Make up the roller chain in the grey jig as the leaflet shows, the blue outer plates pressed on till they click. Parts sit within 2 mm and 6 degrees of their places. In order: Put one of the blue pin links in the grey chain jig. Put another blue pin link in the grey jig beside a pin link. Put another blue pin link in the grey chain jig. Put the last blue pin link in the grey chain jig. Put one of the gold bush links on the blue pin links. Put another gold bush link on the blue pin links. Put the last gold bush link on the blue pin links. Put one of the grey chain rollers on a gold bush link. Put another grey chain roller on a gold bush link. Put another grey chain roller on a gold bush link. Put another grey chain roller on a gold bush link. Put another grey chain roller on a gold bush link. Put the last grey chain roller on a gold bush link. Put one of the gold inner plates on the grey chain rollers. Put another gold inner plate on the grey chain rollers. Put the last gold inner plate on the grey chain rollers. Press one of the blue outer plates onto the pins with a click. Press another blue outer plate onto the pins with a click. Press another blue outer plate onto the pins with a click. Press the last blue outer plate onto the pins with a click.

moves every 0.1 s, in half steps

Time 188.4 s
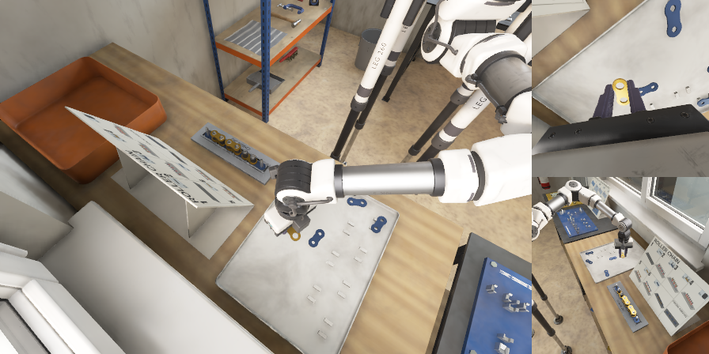C559 R515646308504600503580495560025e597557297

R476502618505484496500
R466500615504484497500
R458500613504484497500
R448500611504484497500
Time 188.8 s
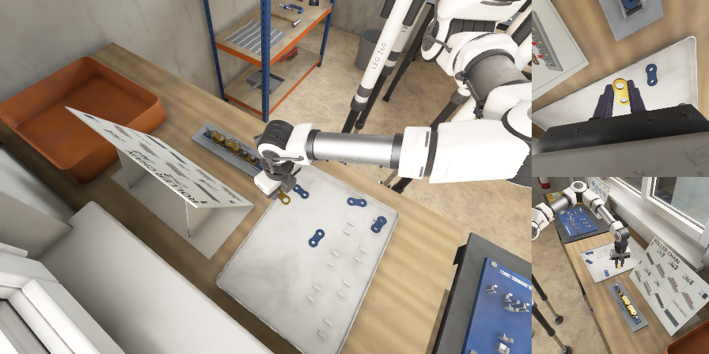C559 R508646331506600505572492569025e585556300

R441500607504484497500
R433498601504484497500
R430498597504484497500
R431500595505486498500
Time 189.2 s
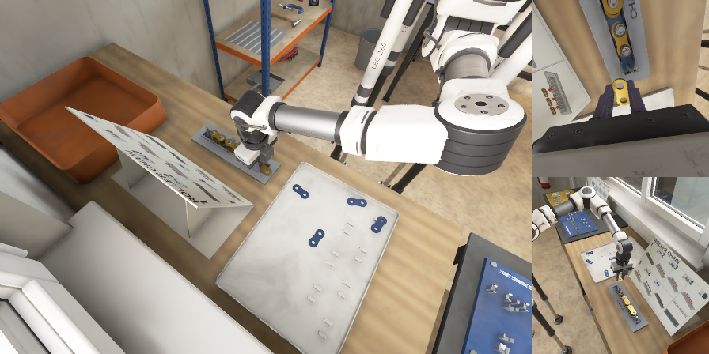C559 R495646353508599508563489577025e565559306

R434502590505486498500
R451506565503490499500
R472510537500494500500
R488510514502496501500
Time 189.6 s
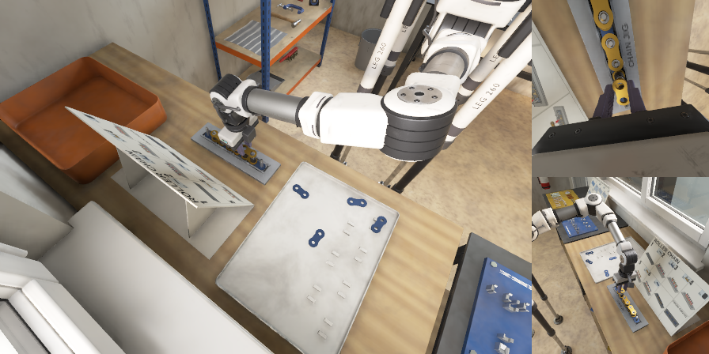C559 R485647367508599511557486581025e553562313

R495504506
hold
hold
hold
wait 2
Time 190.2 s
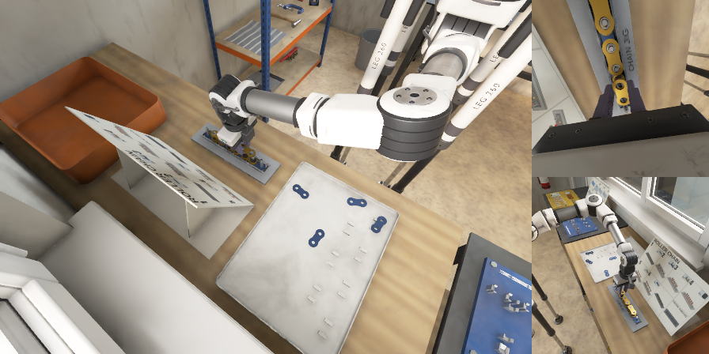C559 R485648367508599512557486581025e552562314

hold
hold
R503502499495502493500
R508506497490504479500
R508508497489506477500
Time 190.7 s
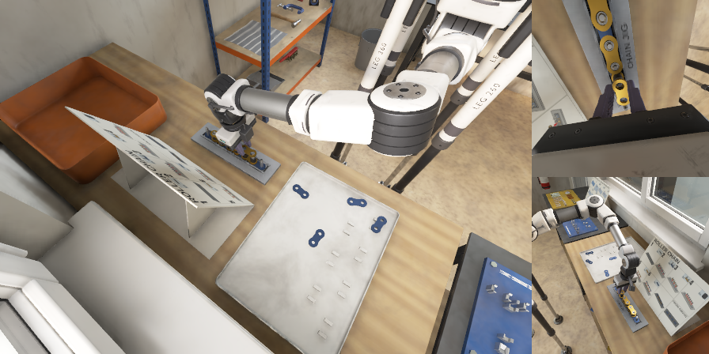C559 R486649367517598507557484581025e549562316

R505506498
R503506499
R499508497
R496510498
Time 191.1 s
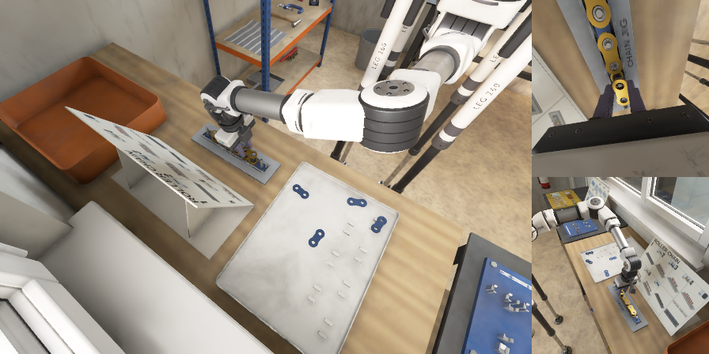C559 R486650366520598506557484580025e546563318

R496510498
R500506500
R502504501
R503504504
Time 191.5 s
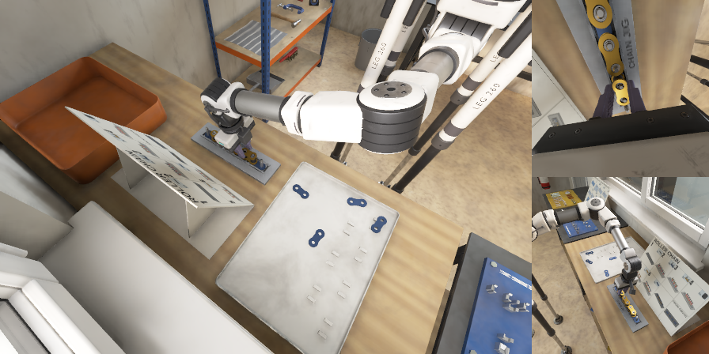C559 R486652367520598506557484580025e546564318

R503502504
R503502504494500504500
R502504501487500509500
R500506500483500512500
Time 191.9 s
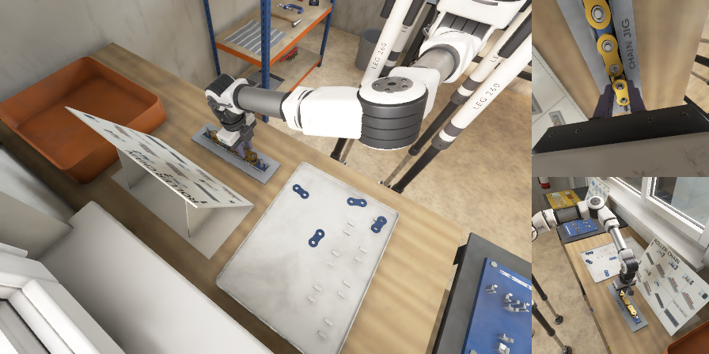C559 R486652367515599499558492581025e546562318

R500506500487500509500
R500506500493500505500
hold
hold
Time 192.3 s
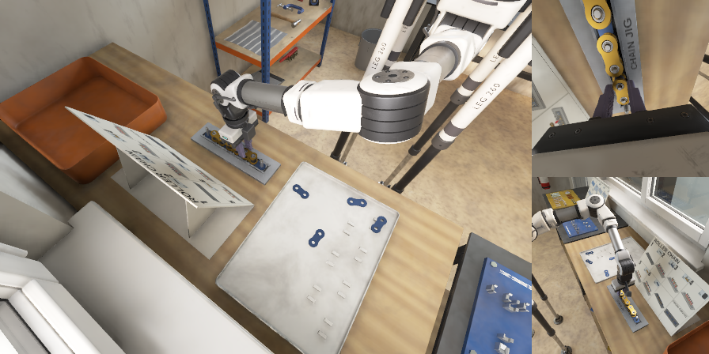C559 R486652367512599494558498581025e545560319

hold
R500502500
R500498500
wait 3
R498502499
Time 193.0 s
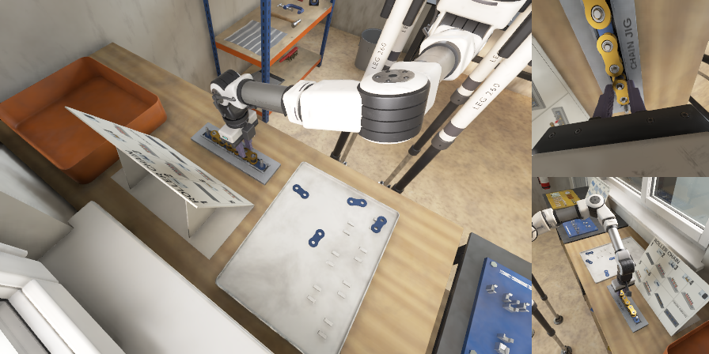C559 R486652367512599495558497581025e546560319

R498506499
R500506500
R500508500
hold
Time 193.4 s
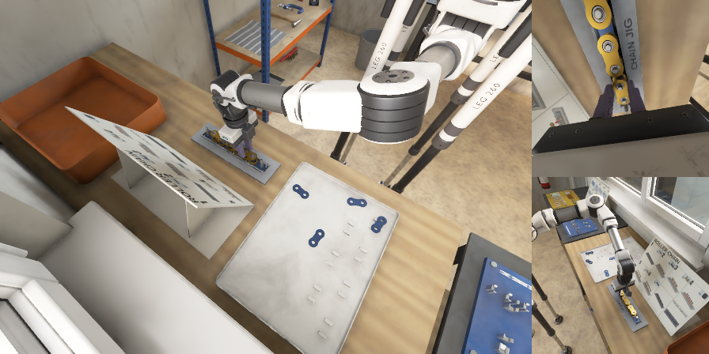C559 R486652367512599495558498581025e545560319

R500506500
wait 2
R502506501
hold
R503506499
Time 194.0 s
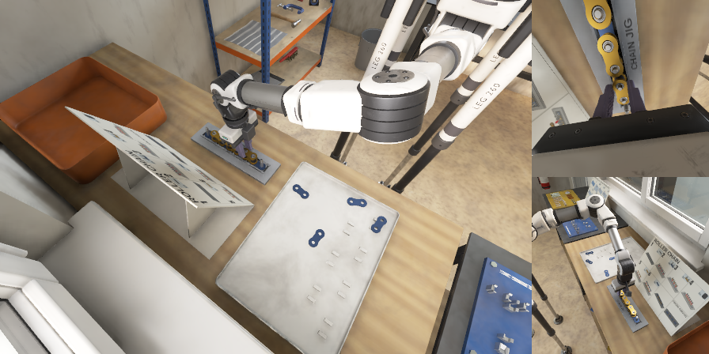C559 R486652367512599495558498581025e545560319

hold
R499506497
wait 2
R498506499
hold
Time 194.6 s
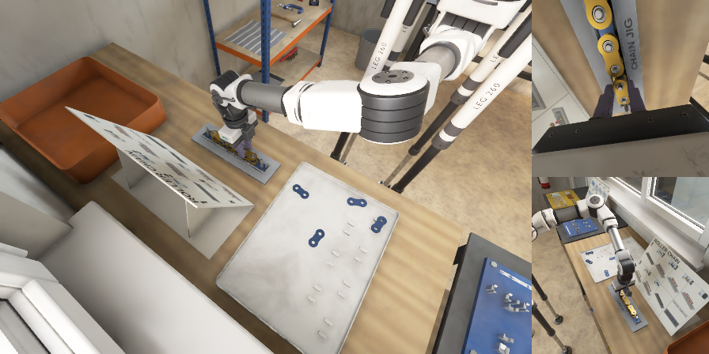C559 R486652367512599495558497581025e545560319

R499506502
hold
R498506504
R500506504500500500500
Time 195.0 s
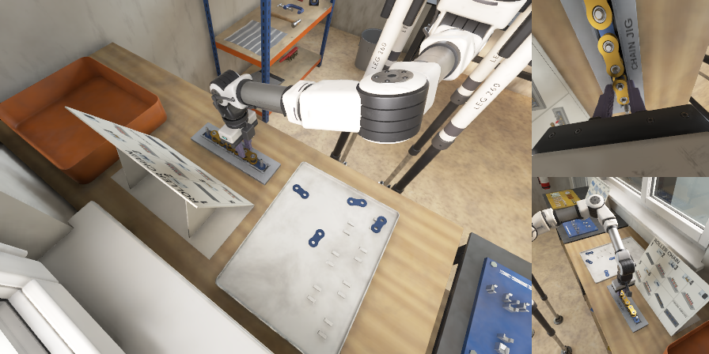C559 R486652367512599494558498581025e545560320

R503506504
R504506505
hold
hold
R505504503
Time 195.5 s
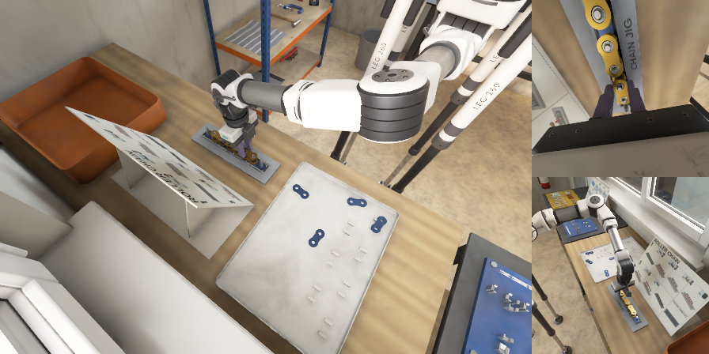C559 R486652367512599494558498581025e545559320

R506506501
R505506498
R504506497
R504506497
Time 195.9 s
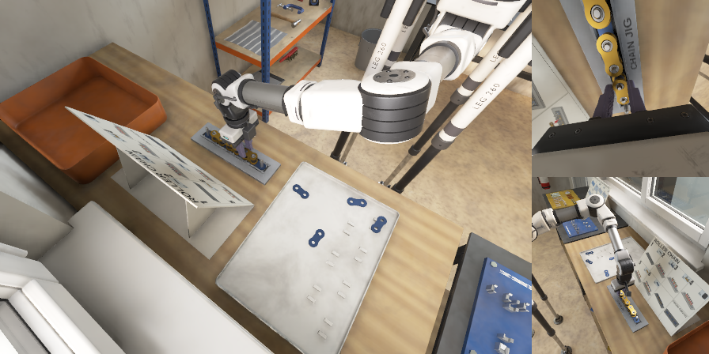C559 R486652367511599494558498581025e546559319

R503506495
R501506494
R499506493
hold
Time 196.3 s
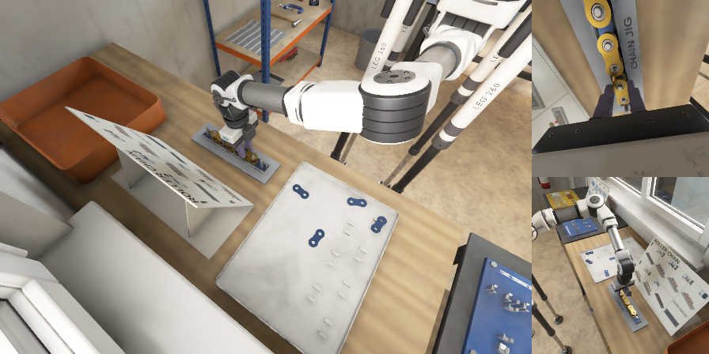C559 R486652366512599495558497581025e546560319

R496508495
R496506495
R495506497
R496506500
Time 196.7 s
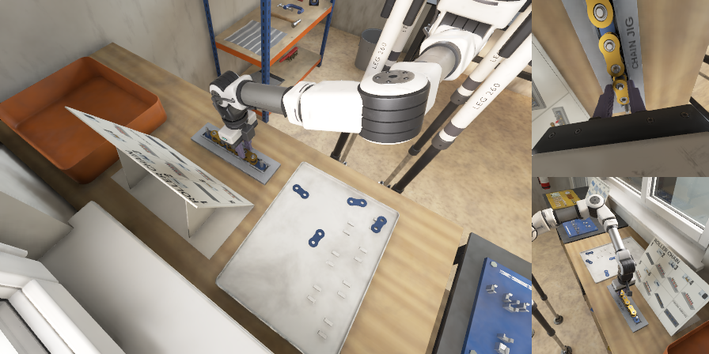C559 R486652366513599495558497581025e545560319

R495506502
R493506501
R494506504
R495506506
